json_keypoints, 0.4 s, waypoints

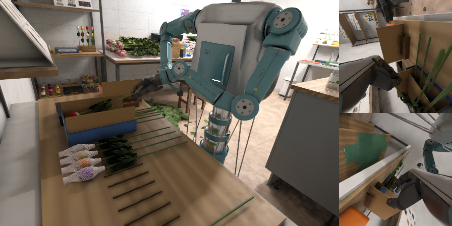R 316 -281 889, 97 0 -26, -2 100 -6, 28, tips 15 26 124, 21 68 126, 4 68 126. L 466 -93 929, 82 2 -57, -3 100 0, 0, tips 12 -45 123, 21 -47 125, 4 -52 125. Base. Camera 767 604 1219, -51 -74 -43, -84 54 7
{"right": {"points": [200.0, -280.7, 919.9, 316.3, -304.6, 890.7, 315.5, -256.9, 887.6], "thumb": [14.7, 25.6, 124.2], "index": [21.2, 68.4, 125.7], "middle": [4.1, 68.5, 125.5]}, "left": {"points": [367.0, -95.3, 997.3, 465.3, -82.6, 929.0, 465.9, -102.6, 928.9], "thumb": [11.7, -44.7, 122.8], "index": [20.9, -47.0, 124.5], "middle": [3.8, -52.4, 125.2]}, "base": [0.0, 0.0, 0.000]}

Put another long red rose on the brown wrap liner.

{"right": {"points": [200.0, -280.1, 920.0, 316.2, -303.6, 890.0, 315.5, -256.3, 887.5], "thumb": [14.9, 25.8, 124.2], "index": [21.2, 68.5, 125.7], "middle": [4.2, 68.0, 125.5]}, "left": {"points": [382.5, -89.5, 983.0, 461.8, -79.3, 892.9, 461.8, -99.3, 892.8], "thumb": [16.0, -50.2, 121.2], "index": [20.7, -43.8, 122.6], "middle": [4.4, -49.3, 123.5]}, "base": [0.1, 0.6, 0.000]}
